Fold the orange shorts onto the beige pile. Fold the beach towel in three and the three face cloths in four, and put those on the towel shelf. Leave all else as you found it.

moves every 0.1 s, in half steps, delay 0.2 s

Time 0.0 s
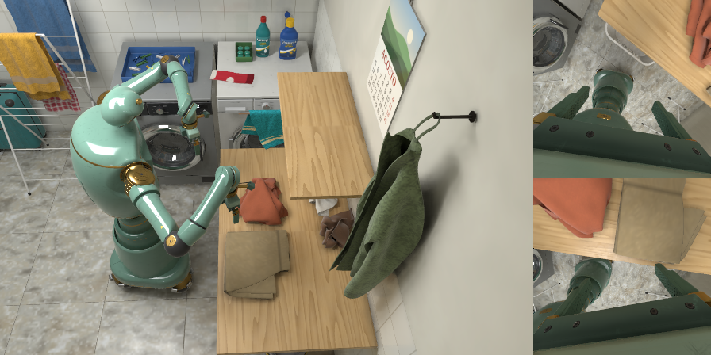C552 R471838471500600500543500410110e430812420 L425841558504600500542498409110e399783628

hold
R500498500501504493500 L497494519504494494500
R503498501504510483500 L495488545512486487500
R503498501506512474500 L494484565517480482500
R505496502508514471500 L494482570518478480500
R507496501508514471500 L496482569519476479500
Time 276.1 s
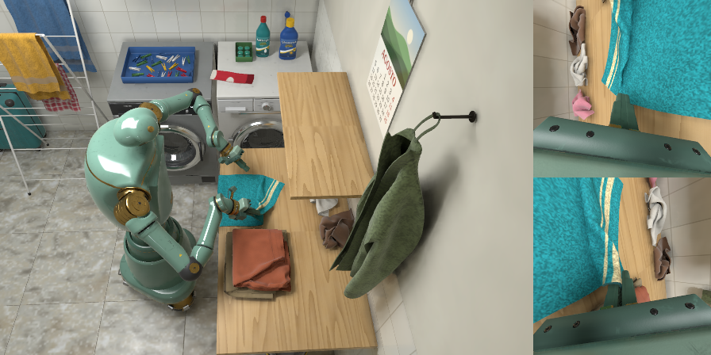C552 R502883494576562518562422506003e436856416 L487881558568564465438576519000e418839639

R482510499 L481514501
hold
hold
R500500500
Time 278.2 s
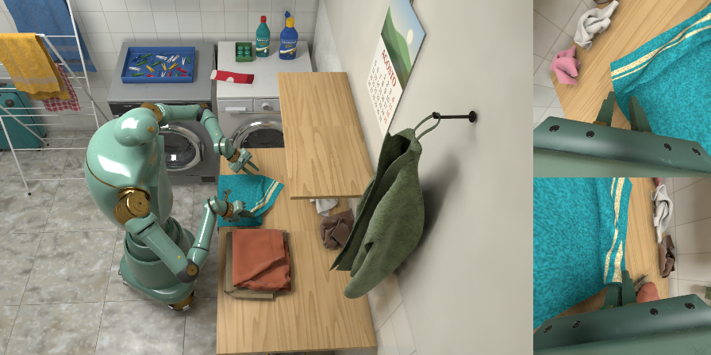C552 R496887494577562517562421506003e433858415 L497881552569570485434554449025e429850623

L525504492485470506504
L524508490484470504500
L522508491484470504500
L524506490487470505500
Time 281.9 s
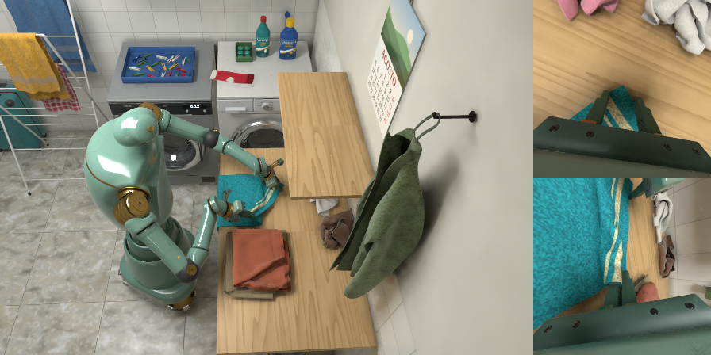C552 R496887494577562517562421506003e433858415 L526896542552585512525499403044e445853582

hold
L498502501500500500493
hold
hold
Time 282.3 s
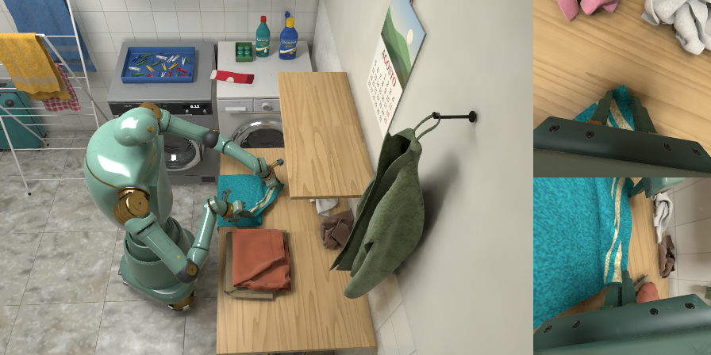C552 R496887494577562517562421506003e433858415 L526896542552585512525499403034e445853582

hold
L500502500500500500493
hold
hold
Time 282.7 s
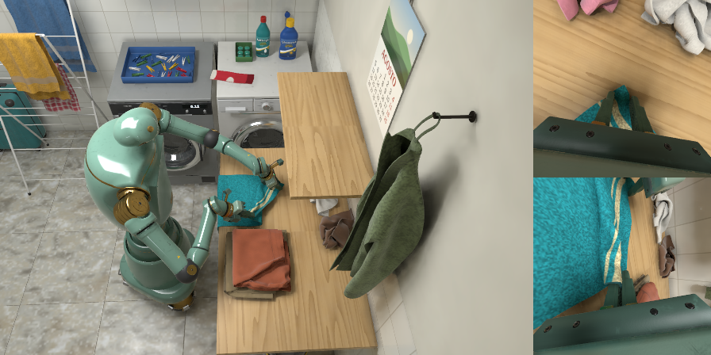C552 R496887494577562517562421506003e433858415 L526896542552585512525498403021e444853582

L501502502501500502492
hold
hold
hold
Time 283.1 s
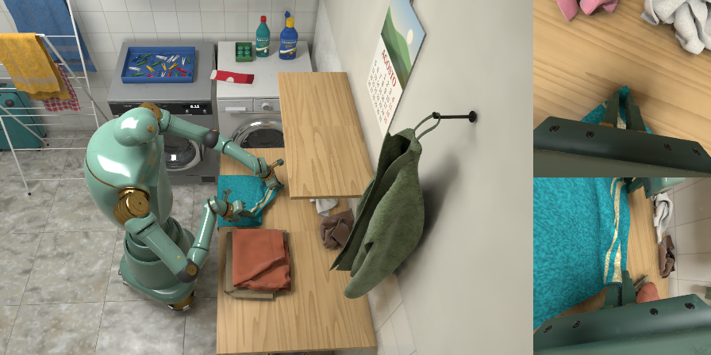C552 R496887494577561517561421506003e433858415 L526896541551585512524499403013e445853582

L498502501500500500495
hold
hold
hold
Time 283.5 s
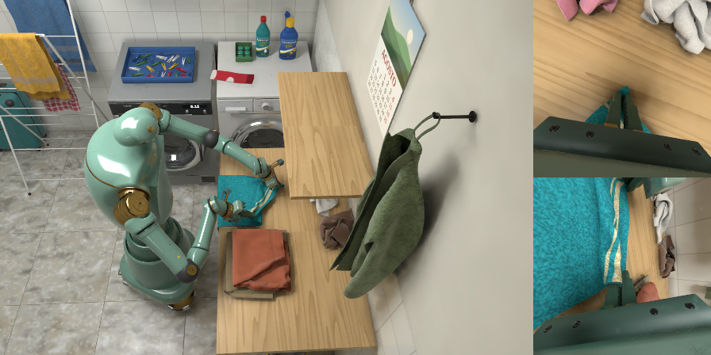C552 R496887494577562517562421506003e433858415 L526896541551585512524499403006e445853582

L499502503500498500495
hold
hold
hold
hold
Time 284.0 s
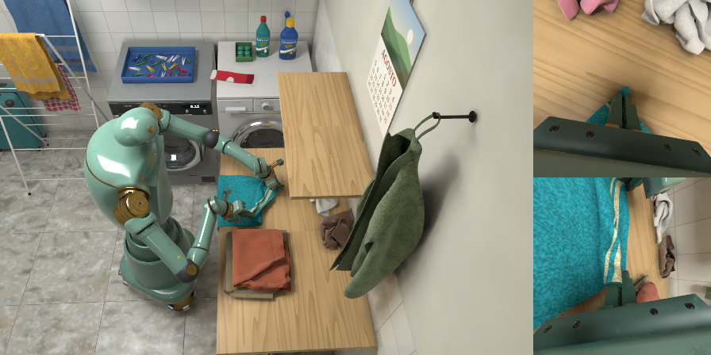C552 R496887494577561517561421506003e433858415 L526896541552585512525499403003e445853582

hold
R531488502 L499494507
R562476505 L498486512
R576470506 L498480516
R572474503 L498480516499498498500
R567488500494502500500 L501486519496488495500
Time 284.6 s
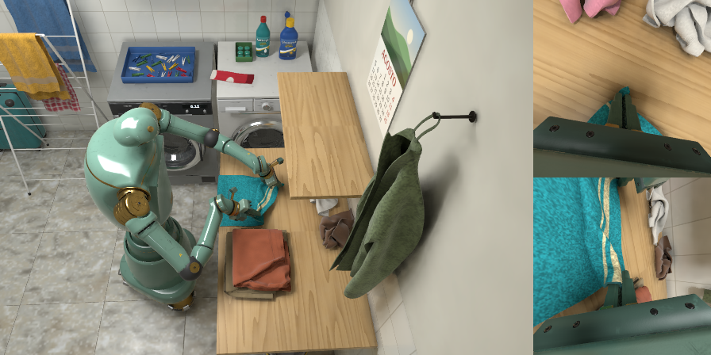C552 R507883495577562517562422506003e438855418 L526894544551585512525499403003e444853584

R567502500488504503500 L505492522492474492500
R568510502484506504500 L506496526491468489500e497504508
R567510500484508504500 L505496524490468487500e497504508
R569510500484508502500 L506496526491468489500e497506503
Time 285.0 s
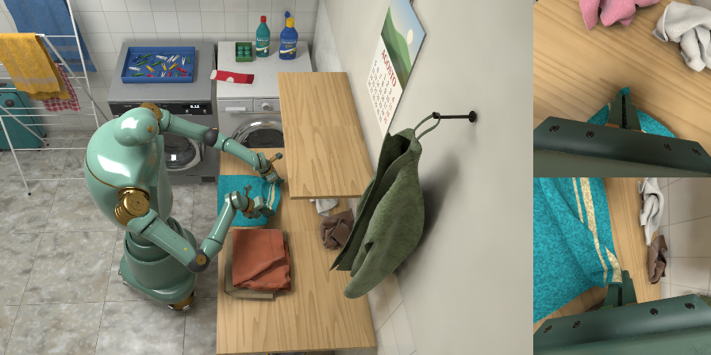C552 R520883495576564512563423509003e443852423 L527892547553583515537494407003e444853585

R569510500484506502500 L509498522491468489500e499506498
R563514500490504502500 L523502519495480493500
R559516497 L537504517
R555516497 L547504513
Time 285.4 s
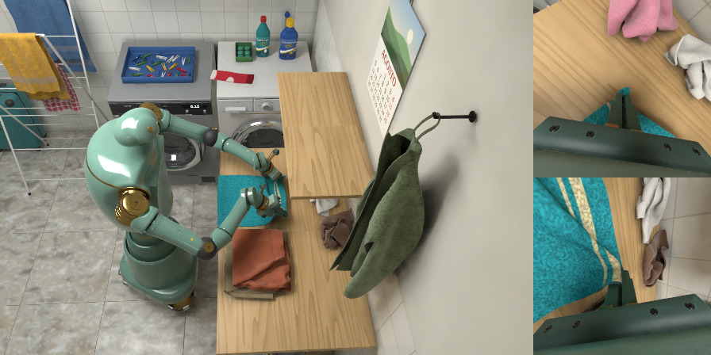C552 R535885495574567501566426514003e450849435 L530892552556580522555484418003e443854586

R554514495 L548506513
R554516495 L550506516
R550516497 L545506516
R533508495 L528502515
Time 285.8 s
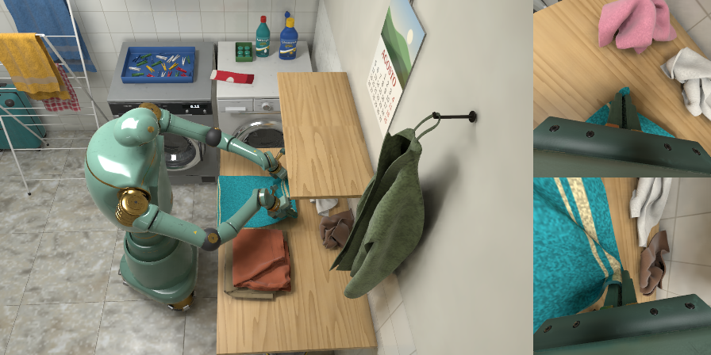C552 R546889495574567501566426514003e453847443 L539893554556580522556484419003e447849581

hold
L499498509
hold
hold
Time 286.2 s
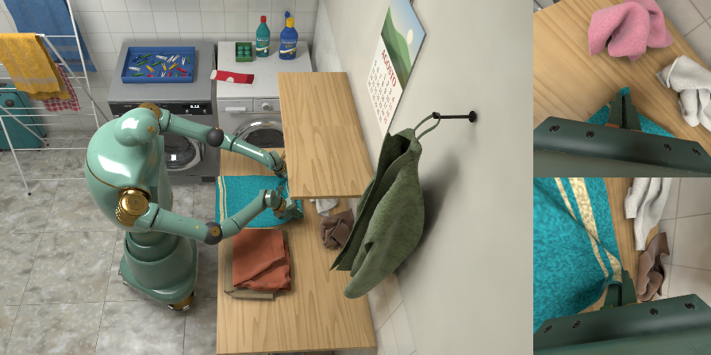C552 R552891496574567502566426514003e455845449 L544894555556580522556483419003e450844576

hold
hold
R504500490 L506504510506504504500
R505504487 L513508512508510508500
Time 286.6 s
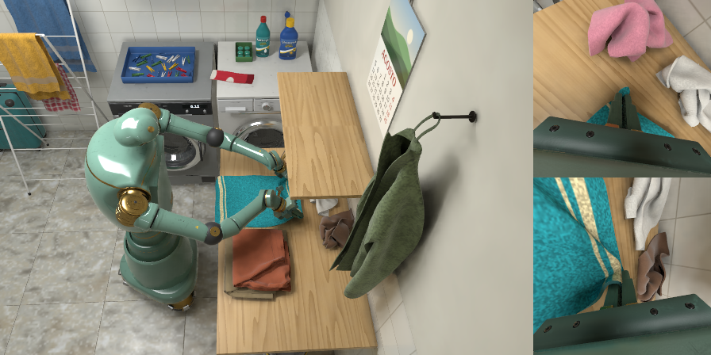C552 R552891496574567502566426514003e455845449 L545893555556580522556483419003e450844576

R507504486 L516506513508512508500
R507504486496502500514 L515506515509512507514
R505502487496502500506 L509502516509508505510
hold
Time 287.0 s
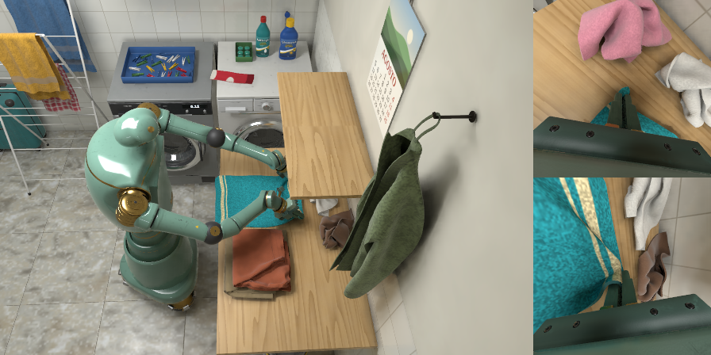C552 R553892496574567502566426514003e455845450 L547895555554582520550487414003e451839571

R497498499500502500497
R498498501
R498498501500500500506
hold
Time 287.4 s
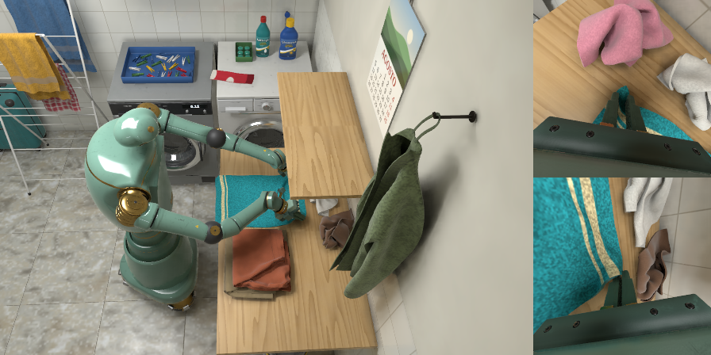C552 R553892494574567500566427514002e455845450 L548895557553582521548491413014e452835567

hold
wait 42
R500498500500500500506 L498498501500500500513
hold
hold
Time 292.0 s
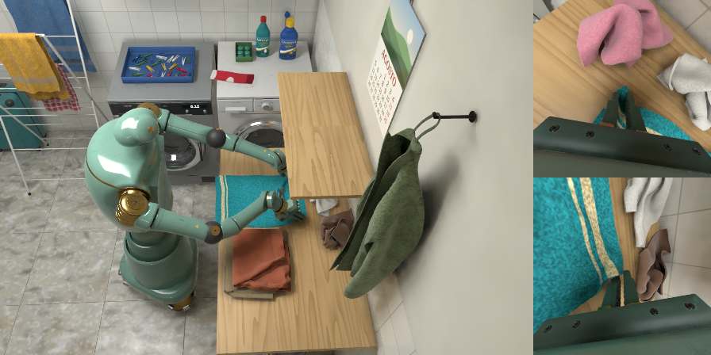C552 R553892494574567500566427515007e455845450 L548895557553582521548491413014e452835567

hold
R498500501500500500507 L499498498500500500513
hold
R499498498500502500500 L498496501
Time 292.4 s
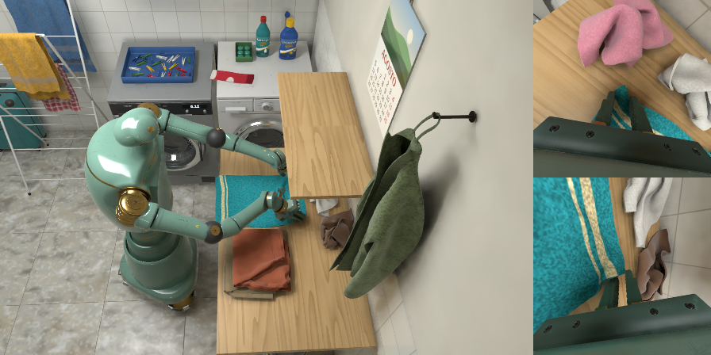C552 R553892494574567500566427515013e455844450 L548895557553582521548491413026e452836567

R503492486501510502500 L494484500
R506486474499520503504 L489468500500500500504
R508482471500526504500 L485460500
R506480474502524504504 L483462501500502500500
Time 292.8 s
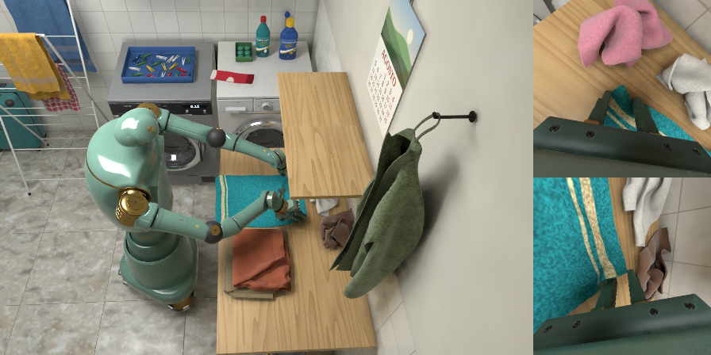C552 R554892493574567498567427513020e455844451 L548894557553582521548491413039e452836569

R498476484501516502500e505482502 L481468501507512497500
R487470495500506500504 L478476500516524496503
R483466501 L477480497520530496500e489520548
R483470501501500502504 L477482497518530497500
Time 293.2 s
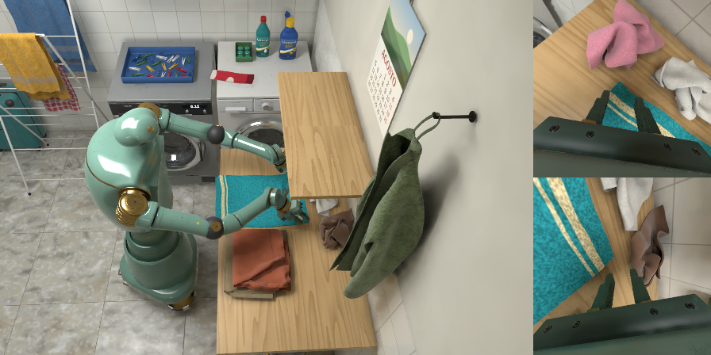C552 R555888487571569487570429501028e456841453 L544886557555581521545492411043e451841578

R483468501 L478482498518530497500
R483466501498500501504 L478482498520532496503
R484466502 L479482496519532494500
R482468503500500500500 L477484497520530496500
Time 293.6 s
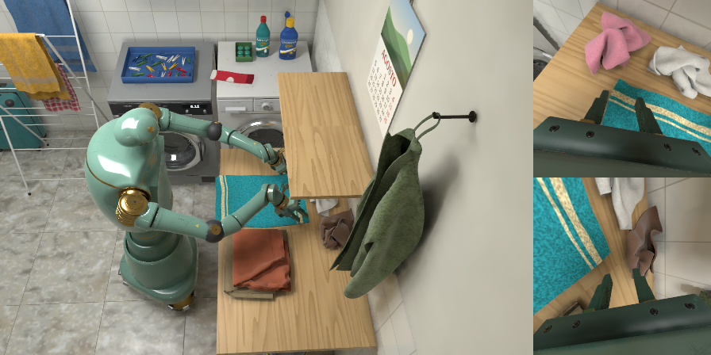C552 R551880488571570487570429501040e457840448 L539882557562576519522506403050e447846590

R473480502502496499500 L473486498520530496500
R464492502504494498503 L469488498520530496500
R460498501506492498500 L466490497520528496500
R460498503506492498500 L466492497520528496503
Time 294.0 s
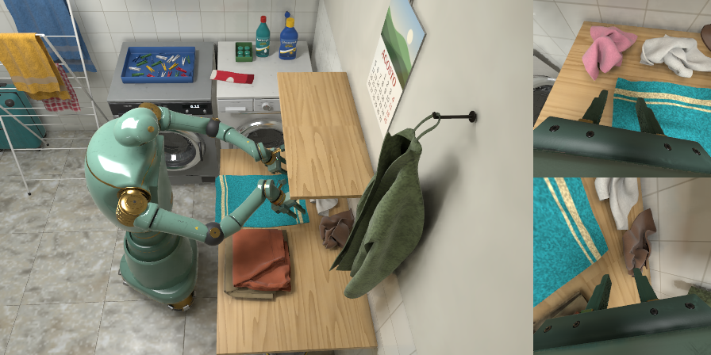C552 R547875488571569488570429502040e456840445 L534879557568572515502519402049e445847596

R458498504506492498500 L467494498520528496500
R458498504506492498504 L467494498520528496500
R458498502504490498500 L466494497520530496500
R458496502504490498500 L466492497520528496500
